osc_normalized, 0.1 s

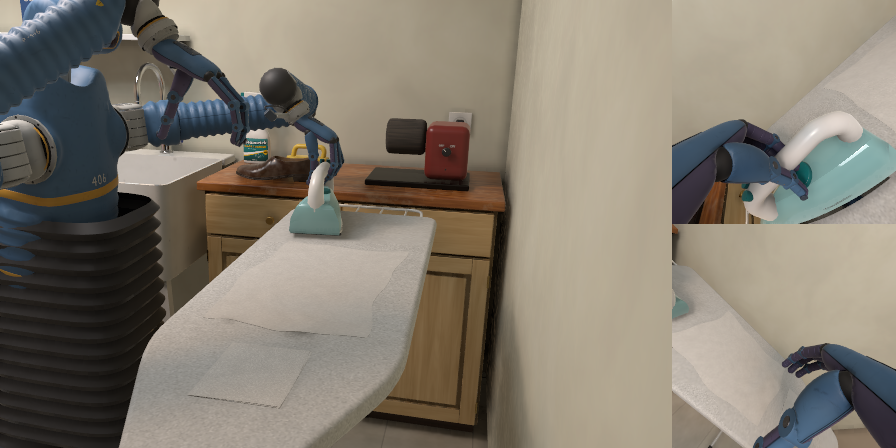R 577 -380 1149, 0 0 -100, 100 0 0, 116, tips 15 -27 139, 23 111 142, 6 111 142, -11 111 137. L 666 63 988, 0 -1 -100, -100 -10 0, 13, tips 14 -20 145, 23 -51 142, 6 -45 141, -10 -56 137. Camera 1007 -1290 1294, -21 94 -29, 98 22 2

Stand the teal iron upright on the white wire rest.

[0.000, 0.000, 0.000, 0.000, 0.000, 0.000, -1.00, 0.000, 0.000, 0.000, 0.000, 0.000, 0.000, 0.000, 0.000, 0.000, 0.000, 0.000, 0.000, 0.001, 0.001, 0.055, 0.000, 0.000, 0.000, 1.00, 0.000, 0.000, 0.000, 0.000, 0.000, 0.000, 0.000, 0.000, 0.000, 0.000, 0.000, 0.000]
